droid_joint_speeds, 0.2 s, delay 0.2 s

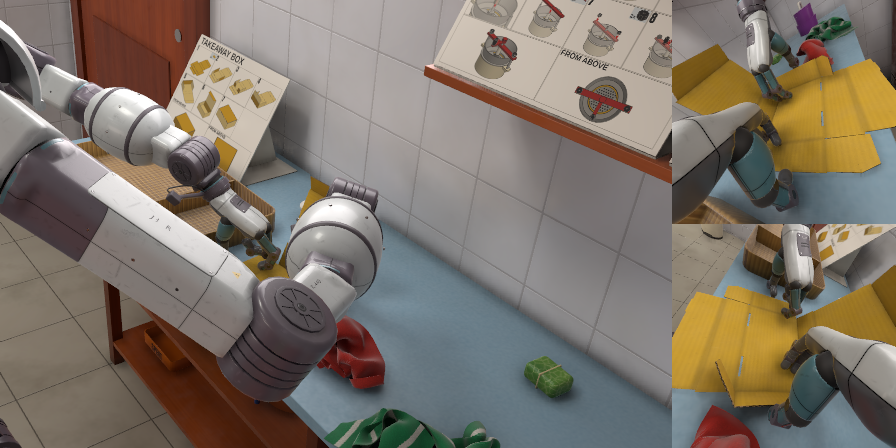R joints 58 49 -60 97 72 -67 -31, 626 -218 31, -8 -24 -97, 33 91 -25, 67, tips 21 13 153, 30 99 154, 6 102 154. L joints 67 40 -85 104 47 -37 15, 601 -8 1, 5 -7 -100, -55 83 -9, 28, tips 24 -25 133, 24 -92 135, 9 -54 93. Torso joints 537. Base. Camera -148 -1115 893, 58 65 -50, 77 -63 8

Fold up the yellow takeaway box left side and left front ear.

[0.00, 0.00, 0.00, 0.00, 0.00, 0.00, 0.00, 0.39, 0.000, 0.000, 0.000, -0.003, 0.015, 0.002, 0.000, 0.000, 0.000, 0.00, -0.01, 0.00, 0.00, 0.00, 0.00, 0.00, 0.76, 0.000, 0.000, 0.000, 0.000, 0.000, 0.000, 0.000, 0.000, 0.000, 0.000, 0.000, 0.000, 0.00]
